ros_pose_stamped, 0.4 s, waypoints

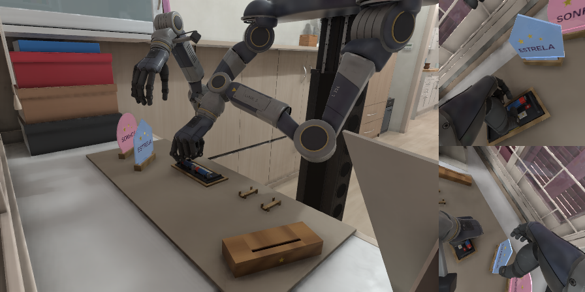R 483 -187 211, 0 0 -100, 81 59 0, 75, tips 15 3 125, 21 92 126, 4 94 125, -12 94 122, -28 95 107. L 439 -88 36, 0 0 -100, -99 -11 0, 10, tips 17 -28 107, 18 -62 108, 7 -45 63, -10 -43 56, -22 -42 51. Base. Camera 770 542 328, -54 -78 -32, -82 57 2
right_pose: {position: {x: 0.4830, y: -0.1866, z: 0.2110}, orientation: {x: 0.453, y: 0.891, z: 0.001, w: 0.002}}
right_gripper: {position: 0.0747}
right_thumb: {thumb_x: 0.0151, thumb_y: 0.0033, thumb_z: 0.1247}
right_index: {index_x: 0.0209, index_y: 0.0922, index_z: 0.1256}
right_middle: {middle_x: 0.0040, middle_y: 0.0939, middle_z: 0.1253}
right_ring: {ring_x: -0.0124, ring_y: 0.0943, ring_z: 0.1217}
right_little: {little_x: -0.0276, little_y: 0.0950, little_z: 0.1070}
left_pose: {position: {x: 0.4389, y: -0.0881, z: 0.0361}, orientation: {x: -0.745, y: 0.667, z: -0.001, w: 0.001}}
left_gripper: {position: 0.0099}
left_thumb: {thumb_x: 0.0169, thumb_y: -0.0282, thumb_z: 0.1070}
left_index: {index_x: 0.0184, index_y: -0.0615, index_z: 0.1075}
left_middle: {middle_x: 0.0065, middle_y: -0.0448, middle_z: 0.0627}
left_ring: {ring_x: -0.0100, ring_y: -0.0432, ring_z: 0.0558}
left_little: {little_x: -0.0217, little_y: -0.0416, little_z: 0.0514}
base: {forward: 0.0000, left: 0.0000, turn_left: 0.000}

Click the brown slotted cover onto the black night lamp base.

right_pose: {position: {x: 0.4811, y: -0.1638, z: 0.2053}, orientation: {x: 0.438, y: 0.899, z: 0.002, w: 0.001}}
right_gripper: {position: 0.0776}
right_thumb: {thumb_x: 0.0151, thumb_y: 0.0003, thumb_z: 0.1247}
right_index: {index_x: 0.0210, index_y: 0.0927, index_z: 0.1257}
right_middle: {middle_x: 0.0041, middle_y: 0.0936, middle_z: 0.1253}
right_ring: {ring_x: -0.0125, ring_y: 0.0936, ring_z: 0.1217}
right_little: {little_x: -0.0273, little_y: 0.0945, little_z: 0.1074}
left_pose: {position: {x: 0.4263, y: -0.0168, z: 0.0693}, orientation: {x: -0.745, y: 0.667, z: 0.000, w: 0.001}}
left_gripper: {position: 0.0110}
left_thumb: {thumb_x: 0.0169, thumb_y: -0.0287, thumb_z: 0.1059}
left_index: {index_x: 0.0174, index_y: -0.0652, index_z: 0.1072}
left_middle: {middle_x: 0.0066, middle_y: -0.0438, middle_z: 0.0722}
left_ring: {ring_x: -0.0099, ring_y: -0.0406, ring_z: 0.0636}
left_little: {little_x: -0.0217, little_y: -0.0393, little_z: 0.0569}
base: {forward: -0.0001, left: -0.0001, turn_left: 0.000}
